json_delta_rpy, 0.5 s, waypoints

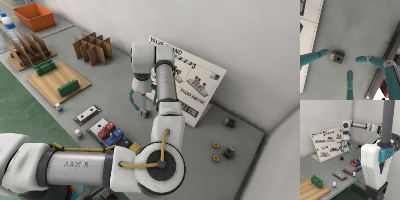R 520 -246 86, -1 0 -100, -98 20 1, 60, tips 0 -64 199, 20 11 199, -20 11 199. Base. Camera 172 -570 696, 51 42 -75, 65 -76 2

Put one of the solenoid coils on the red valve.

{"arm": {"position": {"x": 19.2, "y": 17.6, "z": -26.5}, "rotation": {"roll": -0.1, "pitch": -0.6, "yaw": 8.9}, "grip": 0.35, "thumb": {"thumb_x": 0.0, "thumb_y": -0.4, "thumb_z": -0.2}, "index": {"index_x": -0.3, "index_y": -0.1, "index_z": -0.1}, "middle": {"middle_x": 0.3, "middle_y": -0.1, "middle_z": -0.1}}, "base": {"forward": -0.1, "left": 0.0, "turn_left": 0.0}}
